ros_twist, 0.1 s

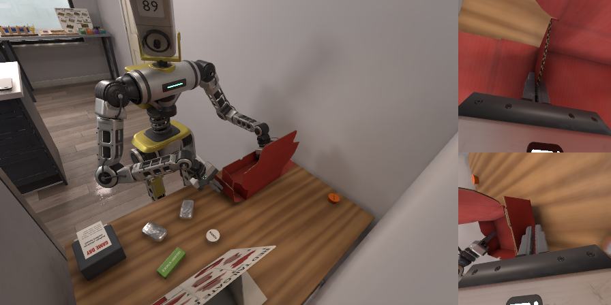R 410 -36 886, 45 47 -76, -12 -81 -57, 6. L 465 318 823, 49 -7 -87, -15 -99 0, 3. Base. Camera 806 -519 1567, -47 63 -61, 76 65 8

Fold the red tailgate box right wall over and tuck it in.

right_twist: {linear: {x: 0.012, y: 0.088, z: 0.062}, angular: {x: -0.09, y: 0.02, z: -0.01}}
right_gripper: {position: 0.018}
left_twist: {linear: {x: 0.000, y: 0.000, z: 0.000}, angular: {x: 0.00, y: 0.00, z: 0.00}}
left_gripper: {position: 0.000}
cmd_vel: {linear: {x: 0.000, y: 0.000}, angular: {z: 0.00}}
